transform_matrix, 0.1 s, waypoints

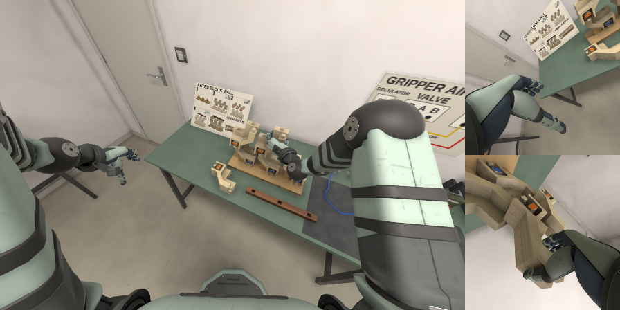R 639 -187 270, 91 -39 -16, 40 92 -1, 53, tips 13 6 105, 18 72 106, 4 72 106, -10 72 102. L 420 334 329, 0 0 -100, -100 0 0, 79, tips 13 7 104, 17 -85 105, 3 -85 106, -11 -86 102. Base. Camera 134 2 726, 66 2 -75, 2 -100 0
right matrix: -0.146 0.398 0.906 0.639 0.053 0.917 -0.395 -0.187 -0.988 -0.010 -0.155 0.270; gripper: 0.053; thumb: 0.013 0.006 0.105; index: 0.018 0.072 0.106; middle: 0.004 0.072 0.106; ring: -0.010 0.072 0.102
left matrix: 0.002 -1.000 0.004 0.420 -1.000 -0.002 0.003 0.334 -0.003 -0.004 -1.000 0.329; gripper: 0.079; thumb: 0.013 0.007 0.104; index: 0.017 -0.085 0.105; middle: 0.003 -0.085 0.106; ring: -0.011 -0.086 0.102
base: 0.000 0.000 0.000

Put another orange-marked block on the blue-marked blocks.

right matrix: -0.151 0.406 0.902 0.638 0.060 0.914 -0.401 -0.187 -0.987 -0.007 -0.162 0.269; gripper: 0.040; thumb: 0.014 0.046 0.094; index: 0.017 0.053 0.105; middle: 0.004 0.052 0.101; ring: -0.009 0.066 0.102
left matrix: 0.002 -1.000 0.004 0.419 -1.000 -0.002 0.003 0.334 -0.003 -0.004 -1.000 0.329; gripper: 0.080; thumb: 0.013 0.007 0.105; index: 0.017 -0.086 0.106
